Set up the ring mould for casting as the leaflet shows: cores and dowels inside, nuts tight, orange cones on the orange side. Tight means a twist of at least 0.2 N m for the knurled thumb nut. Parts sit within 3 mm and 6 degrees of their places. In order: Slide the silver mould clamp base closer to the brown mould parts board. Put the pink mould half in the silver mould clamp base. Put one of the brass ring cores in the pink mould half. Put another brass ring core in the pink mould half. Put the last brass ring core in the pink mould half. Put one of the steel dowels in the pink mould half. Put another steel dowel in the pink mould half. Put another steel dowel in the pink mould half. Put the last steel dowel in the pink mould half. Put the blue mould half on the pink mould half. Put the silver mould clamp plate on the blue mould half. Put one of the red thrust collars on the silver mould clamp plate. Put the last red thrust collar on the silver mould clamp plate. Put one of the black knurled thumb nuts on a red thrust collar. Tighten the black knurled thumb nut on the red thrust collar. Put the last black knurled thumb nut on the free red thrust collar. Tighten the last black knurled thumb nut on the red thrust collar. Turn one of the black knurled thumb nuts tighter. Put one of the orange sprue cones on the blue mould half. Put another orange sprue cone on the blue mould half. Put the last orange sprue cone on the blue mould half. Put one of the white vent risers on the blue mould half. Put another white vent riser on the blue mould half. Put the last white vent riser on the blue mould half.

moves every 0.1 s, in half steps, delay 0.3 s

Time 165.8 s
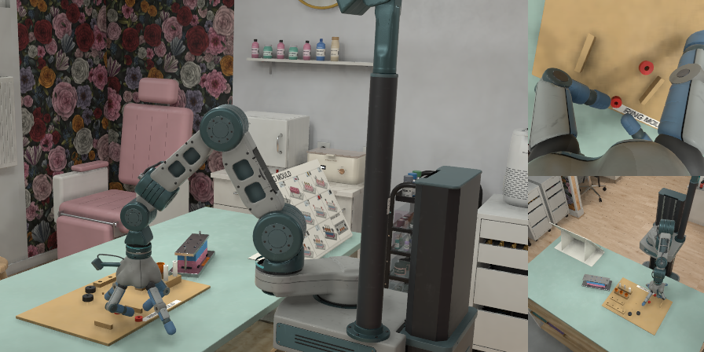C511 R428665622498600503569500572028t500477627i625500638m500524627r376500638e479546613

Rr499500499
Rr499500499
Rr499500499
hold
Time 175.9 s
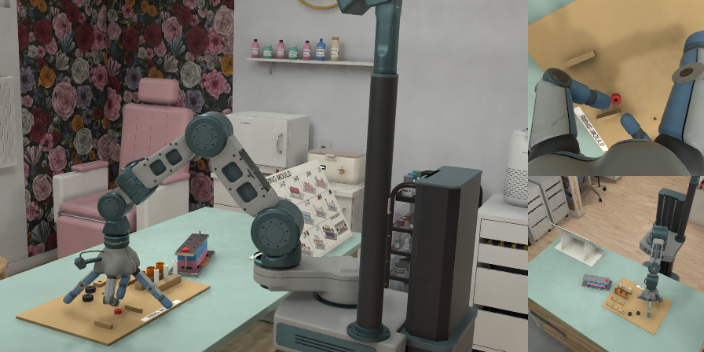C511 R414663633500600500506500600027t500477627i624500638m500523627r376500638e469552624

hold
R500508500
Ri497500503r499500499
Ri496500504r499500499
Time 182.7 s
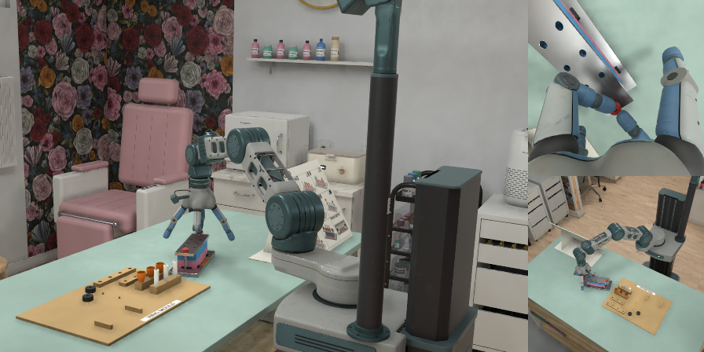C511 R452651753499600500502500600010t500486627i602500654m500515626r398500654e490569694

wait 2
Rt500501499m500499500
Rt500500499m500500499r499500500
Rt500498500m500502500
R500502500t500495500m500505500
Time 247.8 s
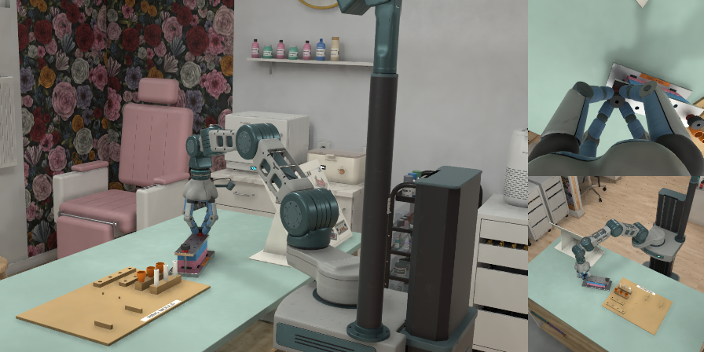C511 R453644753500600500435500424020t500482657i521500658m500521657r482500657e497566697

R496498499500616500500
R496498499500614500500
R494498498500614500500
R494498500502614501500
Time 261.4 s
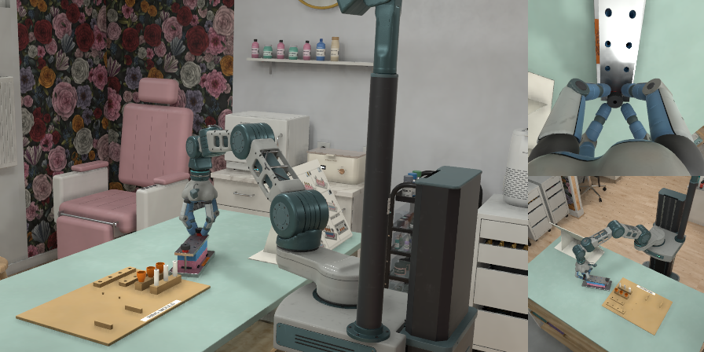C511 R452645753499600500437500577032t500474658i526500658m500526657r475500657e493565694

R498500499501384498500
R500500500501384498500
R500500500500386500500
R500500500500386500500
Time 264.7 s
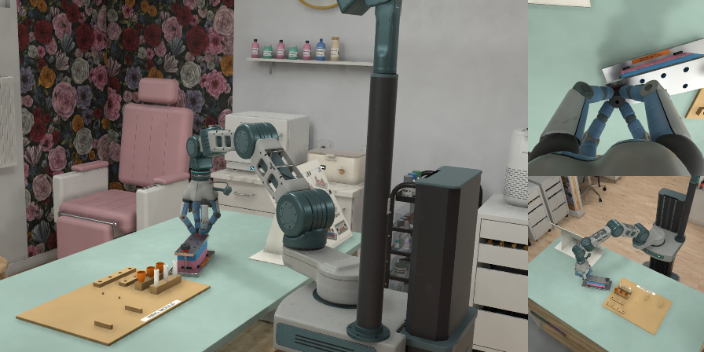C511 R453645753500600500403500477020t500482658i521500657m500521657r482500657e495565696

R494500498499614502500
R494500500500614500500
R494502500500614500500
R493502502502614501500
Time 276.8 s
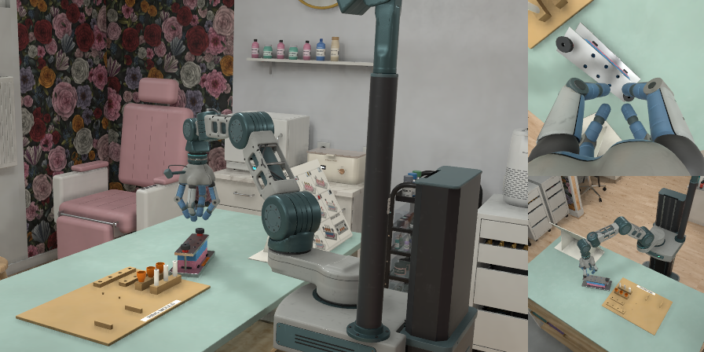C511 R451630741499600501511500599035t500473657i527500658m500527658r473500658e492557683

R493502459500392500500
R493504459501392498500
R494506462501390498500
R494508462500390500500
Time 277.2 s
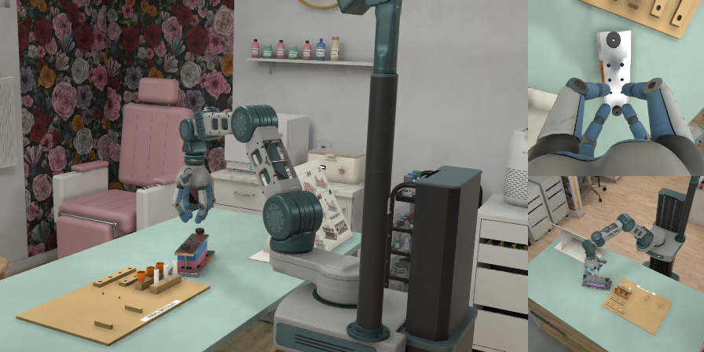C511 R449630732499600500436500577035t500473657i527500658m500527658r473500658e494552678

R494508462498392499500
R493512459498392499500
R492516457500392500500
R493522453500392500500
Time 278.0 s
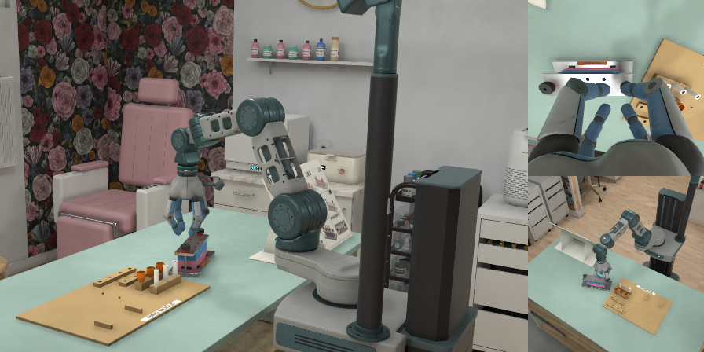C511 R447635715500600500425500434035t500473657i527500658m500527658r473500658e498546671

hold
hold
R500520494500488500500
R500540487500478500500
R501540490500484500500
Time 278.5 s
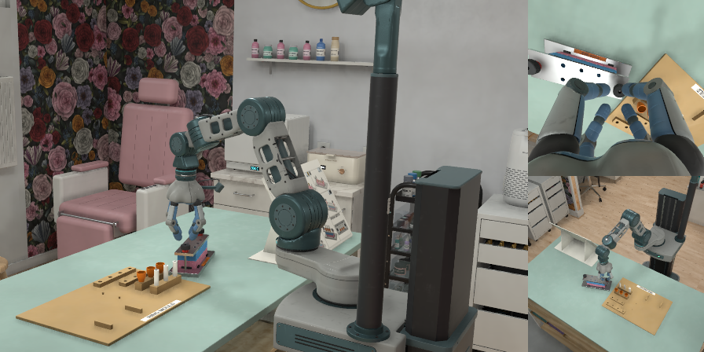C511 R446637712500600500439500421035t500473657i527500658m500527658r473500658e499546670

R503528497500494500500
R503516499
R500506500
hold
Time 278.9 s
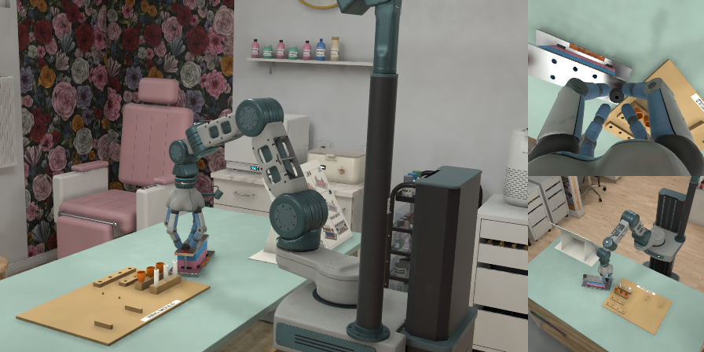C511 R446643710501600500448500415035t500473657i527500658m500527658r473500658e498546670

hold
Rt500505500i495500500m500494500r505500500
hold
Rt500505500i495500500m500494500r505500500
Rt500505500i495500500m500494500r505500500
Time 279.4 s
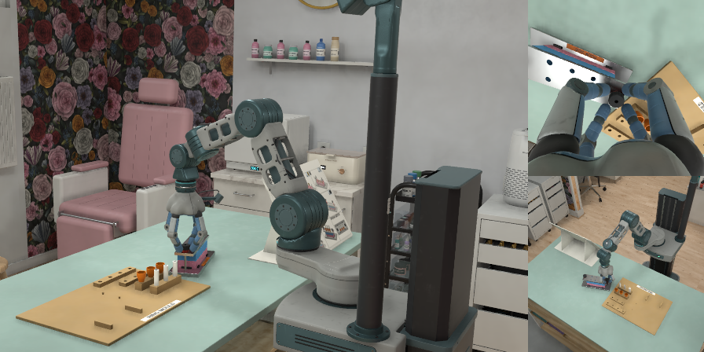C511 R446645710501600500448500414035t500473657i527500658m500527658r473500658e497547671

Rt500505500i495500500m500499500r505500500
Rt500501500i498500499m500497499r502500499
Rt500507496i487500494m500486493r512500494
Rt500514492i477500487m500475486r523500487
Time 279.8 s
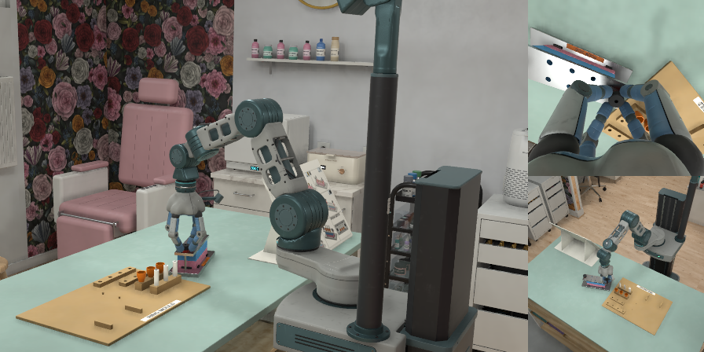C511 R446645710501600500448500415023t500479658i522500658m500521658r478500658e497547671

R500500500500508500500t500519489i470500482m500469481r529500482
R500498500500548500500
R500498500500592500500
R500498500500614500500
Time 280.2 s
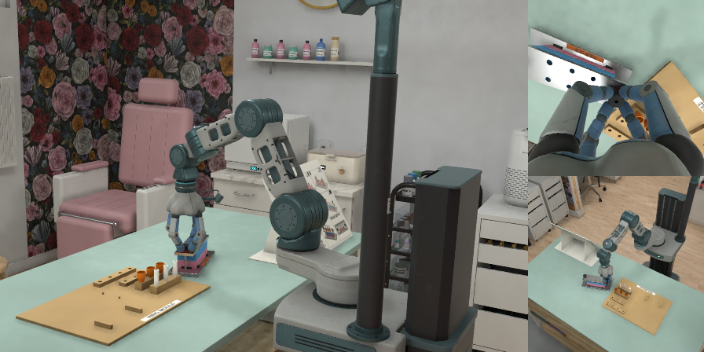C511 R446645710501600500448500415020t500481657i520500657m500520658r480500657e497547671

R498498499500618500500
R498498499500620500500
R498498499500614500500
R497498501501592498500
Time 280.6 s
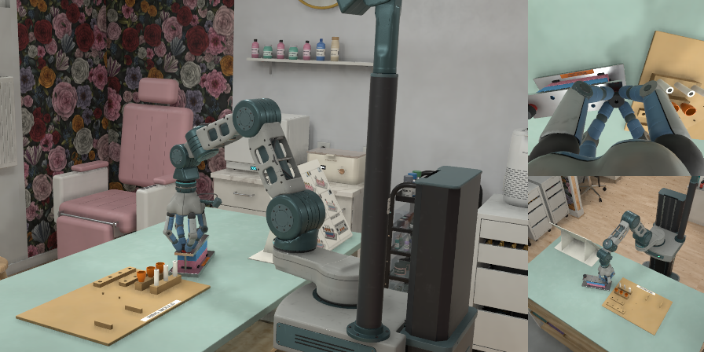C511 R446645710500600499406500465019t500481656i520500657m500520657r481500657e496547670

R497498501501570498500
R497498501500558500500
R497498501502554501500
R497498501502554501500
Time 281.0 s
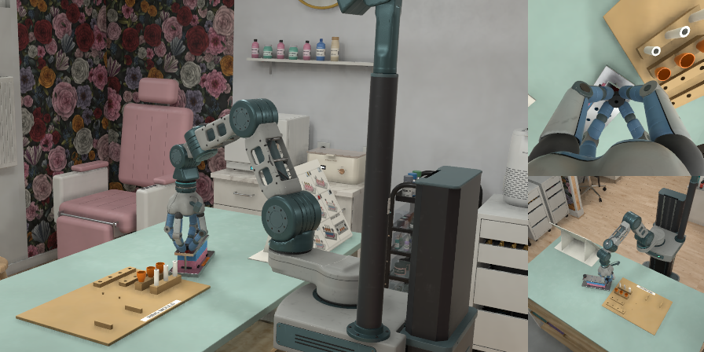C511 R446645710500600499407501538019t500481657i520500657m500520657r481500657e494547667

R497498501500554500500
R497498501500554500500
R499498502500556500500
R499498502500556500500
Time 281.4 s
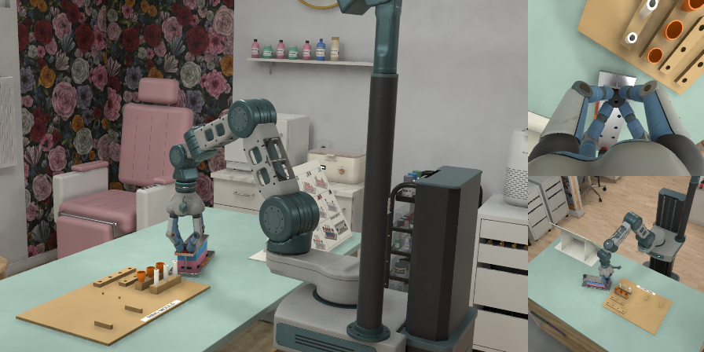C511 R446645710500600500430500572019t500481657i520500657m500520657r481500657e493547666

R497498501500554500500
R497498501502554501500
R497498501502556501500
R497496501500556500500
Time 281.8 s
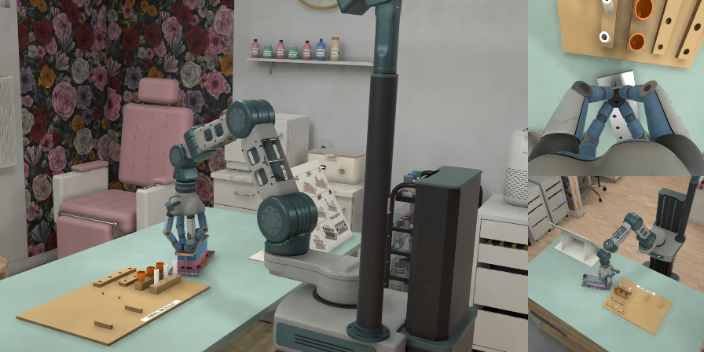C511 R446645710500600499464501593019t500481657i520500657m500520657r481500657e492547665

R497496503500554500500
R497498503500554500500
R497498501502554501500
R499496502502542501500
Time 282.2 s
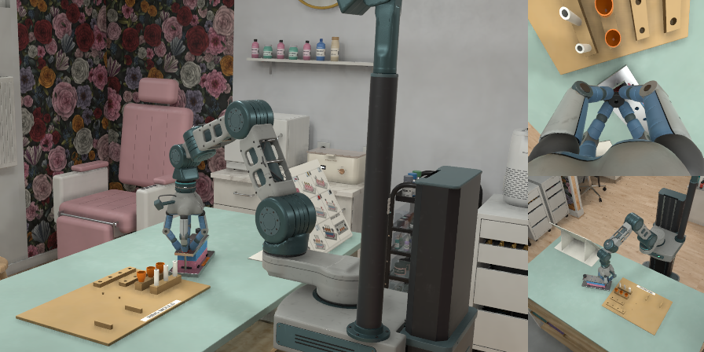C511 R446645710500600499504501600019t500481657i520500657m500520657r480500657e491547664

R499496504500528500500
R500500500500496500500
hold
hold
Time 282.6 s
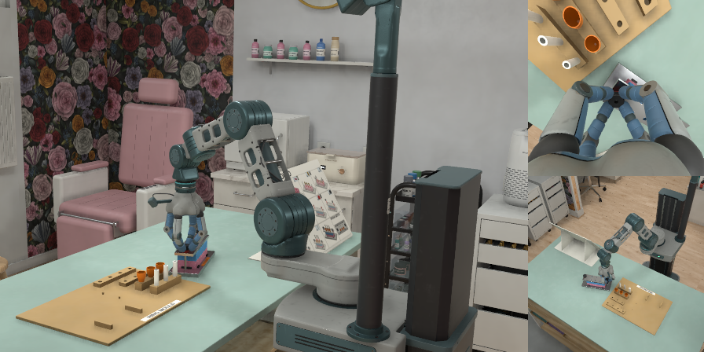C511 R446645710500600500536500593019t500481657i520500657m500520657r481500657e490547663

hold
hold
R500500500500514500500
R500500500500530500500
R500498500500536500500
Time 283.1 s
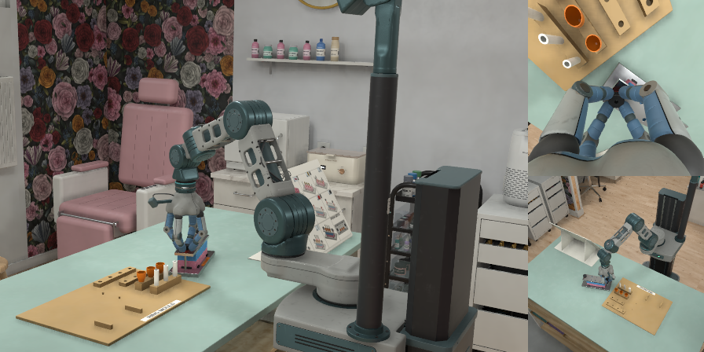C511 R446645710500600500532500595019t500482656i520500657m500520657r480500657e490547663

R500498500500534500500
R500498500500522500500
R500498500500510500500t500517491i471501482r528501483
hold
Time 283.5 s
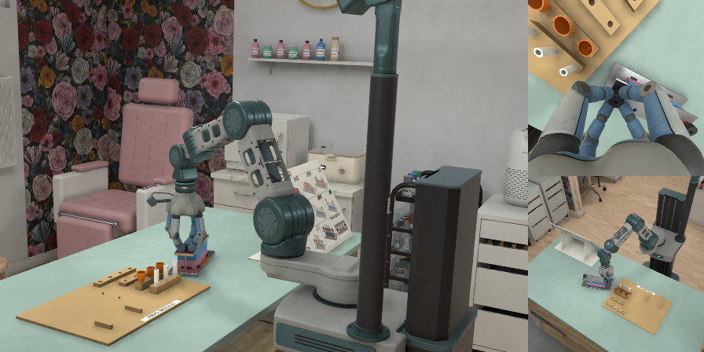C511 R446645710500600500547500589019t500481656i520500657m500520657r481500657e490547663

hold
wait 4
R501498498500510500500
R501498498500518500500
R501498498500522500500
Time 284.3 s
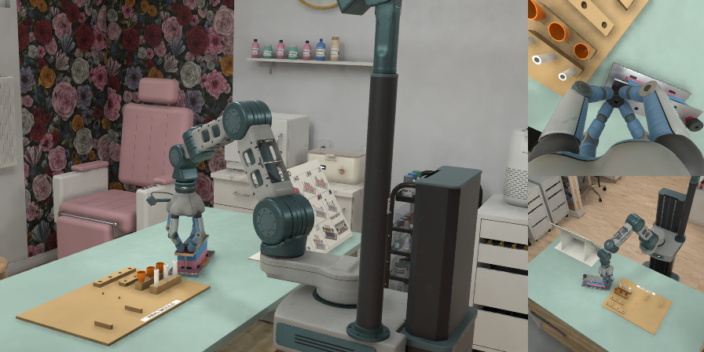C511 R446645710500600501554500584019t500481657i520500657m500520657r481500657e490548662

R501498498500520500500i471501482r528501483
R501498498500514500500i471501482r528501483
Ri471501482r528501483
Ri471501482r528501483
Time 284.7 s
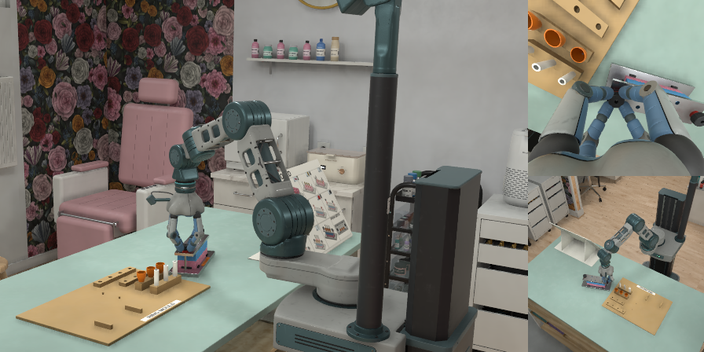C511 R446645710500600501562499579019t500481656i520500657m500520658r481500657e490548662

Ri471501482r528501483
Ri471501482r528501483
R501498498497508501500i471501482r528502483
R501498498497520501500i471502482r528502483
R500498500500522500500i471502482r527502483
Ri471502482r527502483
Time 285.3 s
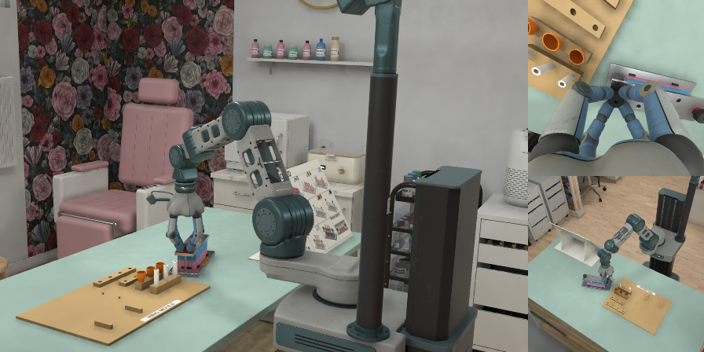C511 R446645710500600501565499576019t500481656i520500657m500520658r481500657e490548662

Ri471502482r527502483
Ri471502482r527502483
Ri471502482r527502483
R501498498500506500500i471502482r527502483
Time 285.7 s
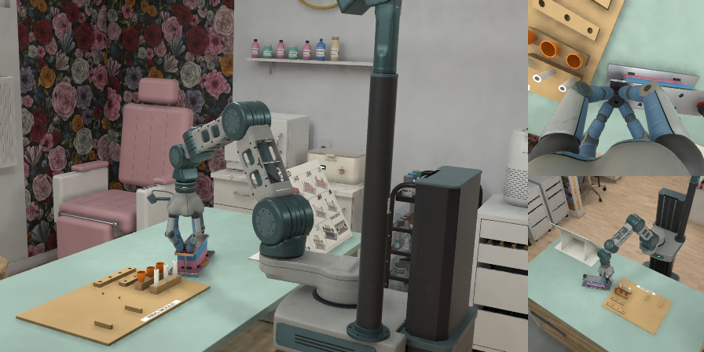C511 R446645710500600500573500569019t500481657i520500657m500520658r481500657e489548662

R501498498500516500500i471502482r527502483
R501498498500522500500i471502482r527502483
R500498500500518500500i471502482r527502483
Ri471502482r527502484
Ri471502482r527502484
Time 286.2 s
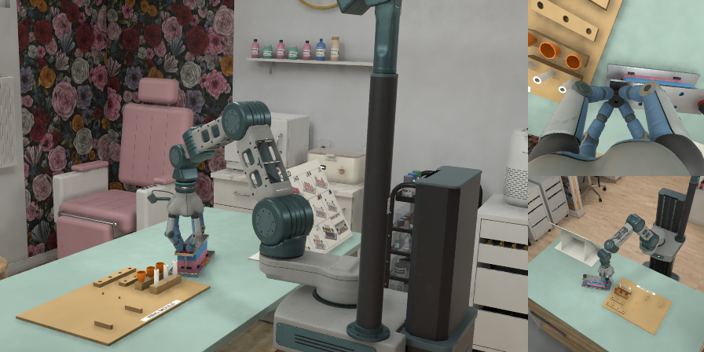C511 R446645710500600501575500566019t500481657i520500657m500520658r481500657e489548662

Ri471502482r527502484
Ri471502482r527502483
Rt500509496i485501492m500484492r514501493
Rt500499500i501500500m500501500r500500501
Rt500498500i502500500m500502500r498500500
Rt500496500i504500500m500504500r496500500
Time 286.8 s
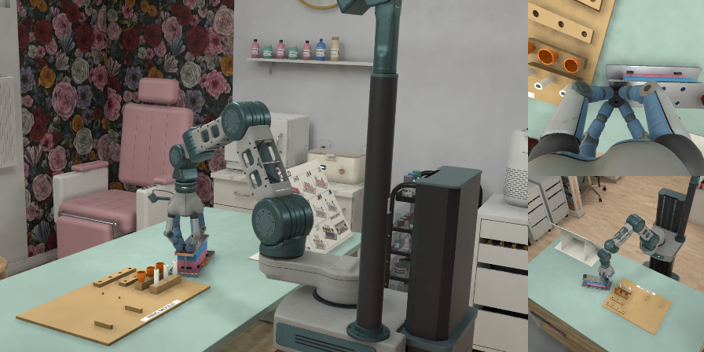C511 R446645710500600501579500561020t500481657i520500657m500520658r481500657e489548662

Rt500495499i505500499m500505499r495500499
Rt500494500i505500500m500505499r495500500
Rt500497501i503500500m500503500
hold
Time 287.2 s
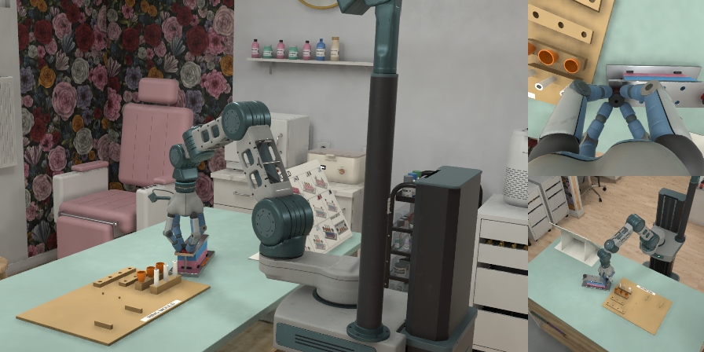C511 R446645710500600501580500560027t500478657i523500657m500524658r477500657e489548662

R501490498
R501470498
R491456489500504500500
R477454473500508500500
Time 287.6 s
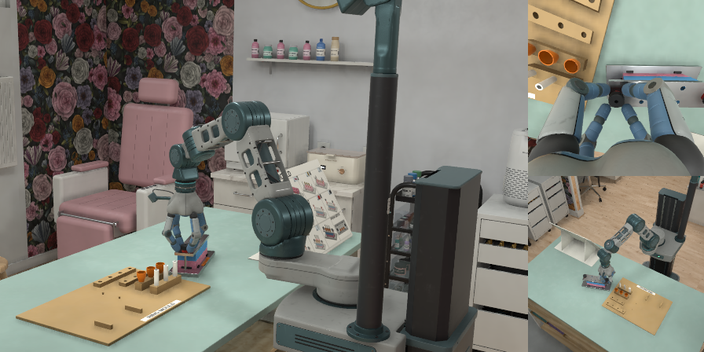C511 R446645710500600501580500560035t500473658i527500657m500527658r473500657e489548661

R462462455500514500500
R451476441500522500500
R447494438498524499500
R453512446498520499500
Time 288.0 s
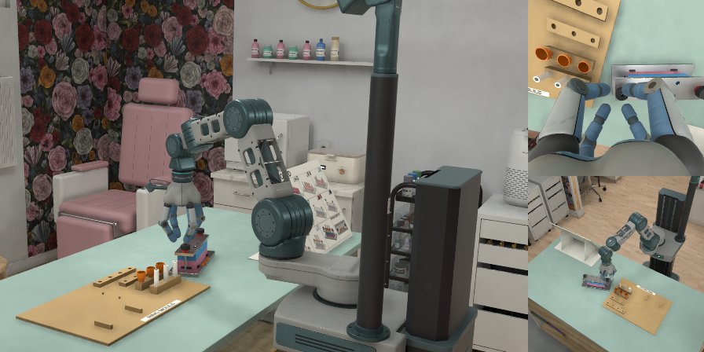C511 R444637708500600501582500558035t500474658i527500657m500528658r473500657e490546658

R467524461500514500500
R480528478500508500500
R491520490
R497510497
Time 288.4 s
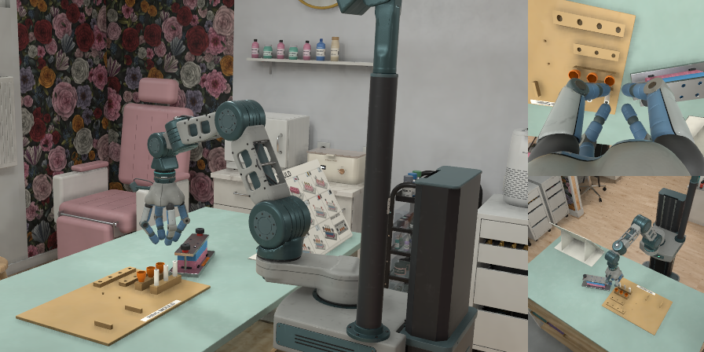C511 R434635696500600500590500544035t500474658i527500657m500527658r473500657e486546652

hold
hold
hold
hold
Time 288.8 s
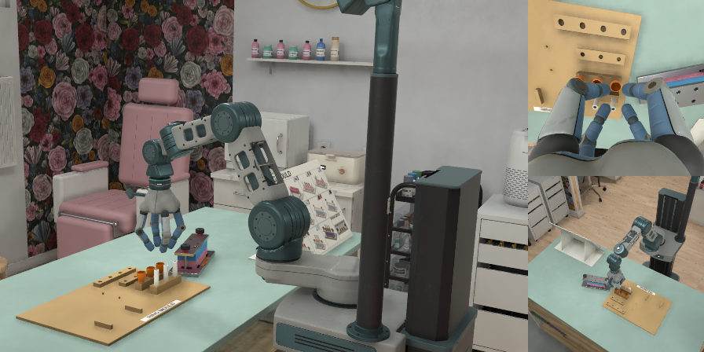C511 R431639692500600500591500541035t500474658i527500657m500527658r473500657e483548651

hold
R499500502
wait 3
R500514500
R498530499
R498540499
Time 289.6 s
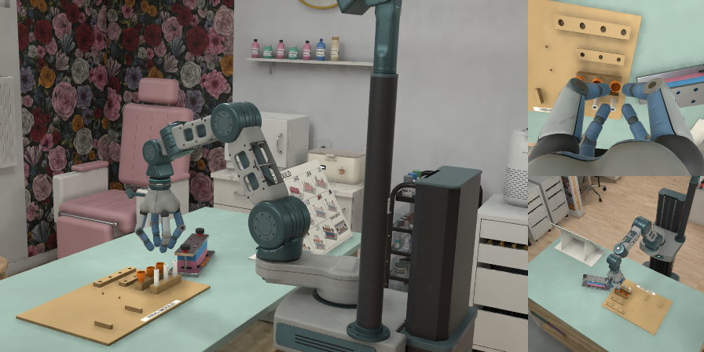C511 R431639693500600500591500541035t500474658i527500657m500527658r473500657e483548651

R498544499
R500542500
R502536501
R502526501
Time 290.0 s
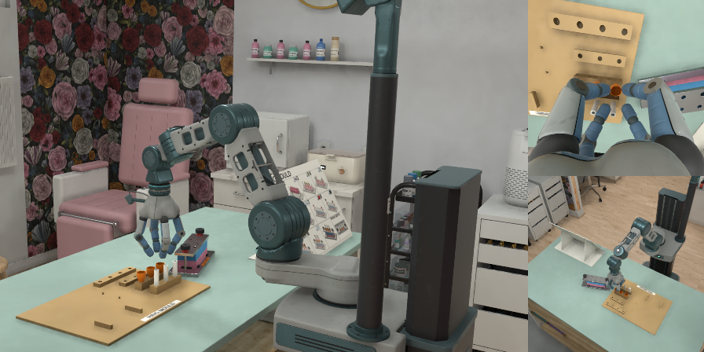C511 R431643693500600500591500541035t500474658i527500657m500527658r473500657e482549652

R501518498
R501510498
hold
hold
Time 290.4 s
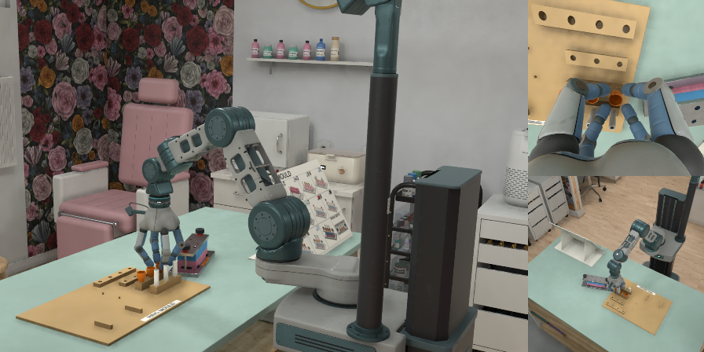C511 R431652693500600500591500541035t500474658i527500657m500527658r473500657e479551654

Rt500505500i496500500m500495500r505500500
hold
Rt500506500i496500500m500495500r505500500
Rt500506500i495500500m500494500r505500500
Rt500505500m500495500r505500500
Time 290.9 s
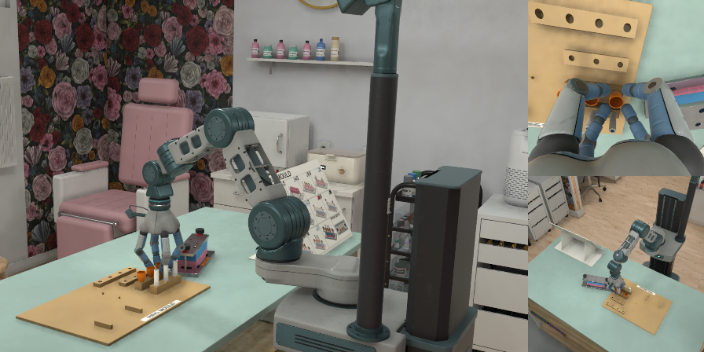C511 R431654692500600500591500541033t500475658i526500657m500527658r474500657e479551654

Rt500501500i495500500m500499500r505500500
Rt500503499i498500499m500496498r503500499
Rt500507496i492500496m500490495r508500495
Rt500511494i487500493m500484492r514500492
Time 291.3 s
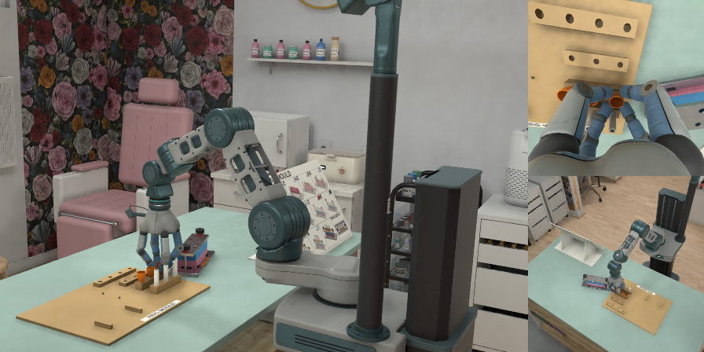C511 R431654692500600500591500541021t500481658i521500658m500522659r480500658e479551654

Rt500511495i485500493m500483492r516500492
Ri486500493m500483492r515500493
hold
R500492500
R498480499
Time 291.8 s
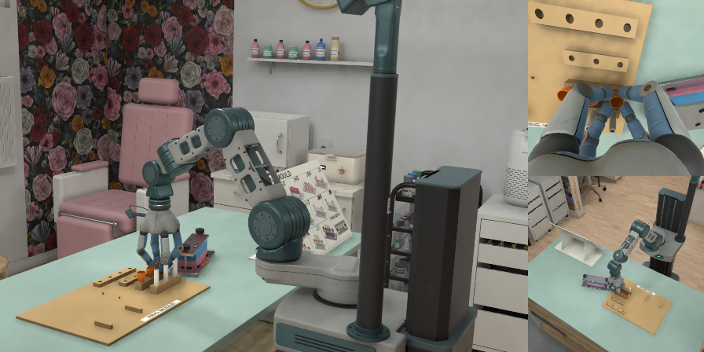C511 R431654692500600500591500541019t500482657i520500657m500521658r481500657e479551654

R500466500
R501452503
R505436510
R511424518
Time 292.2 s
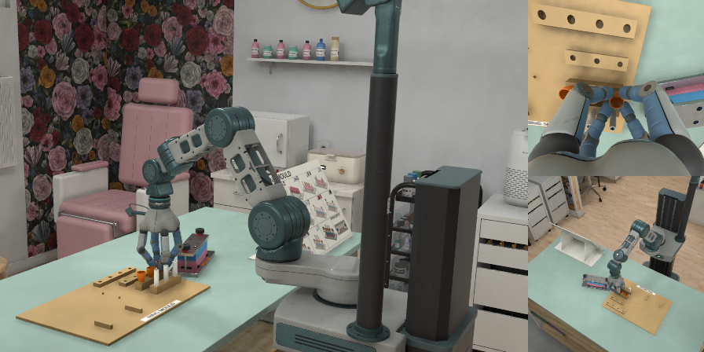C511 R431652692500600500591500541019t500482658i520500657m500520658r481500657e480551653

R520422534500498500500
R527426551
R533438570500498500500
R540454581498496499500
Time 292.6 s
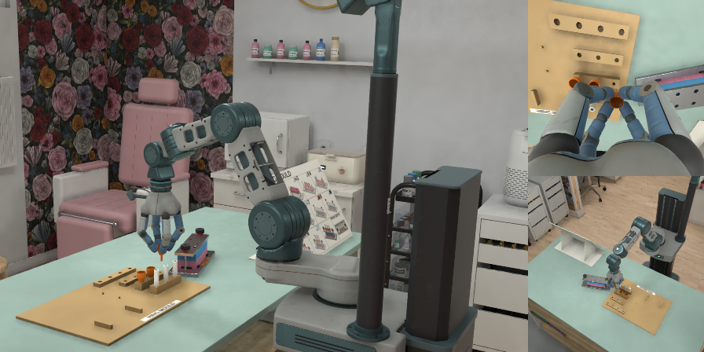C511 R431641694500600501591500541019t500482658i520500657m500520658r481500657e484547652

R544472589498494499500
R548488595
R546504594501496498500
R544518589500496500500
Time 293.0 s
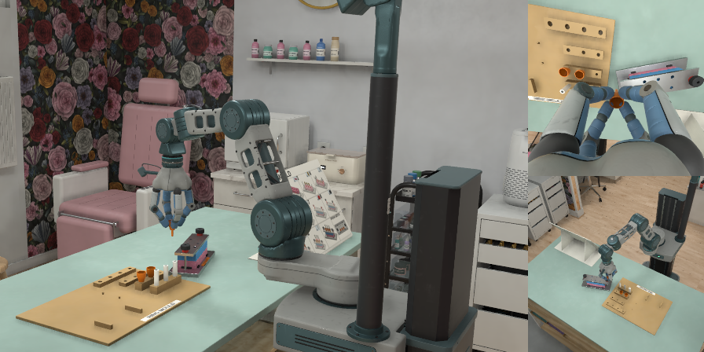C511 R439625708499600501590500543019t500482658i520500657m500520658r481500657e489547658

R539528579500496500500
R535536565502498501500
R526540547502498501500
R516540533
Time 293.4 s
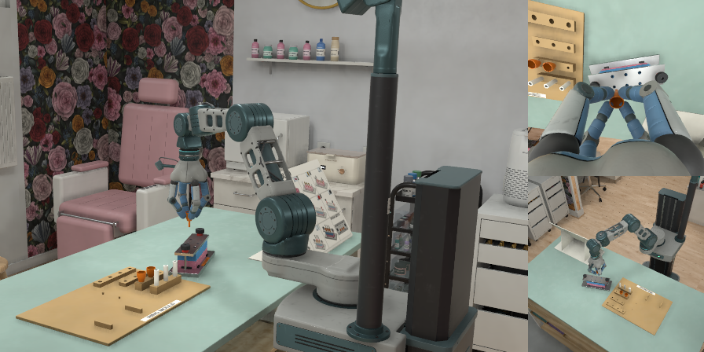C511 R448625727500600500589500546019t500482658i520500657m500520658r481500657e492550671

R510534520
R505526510
R501516503
R500508500
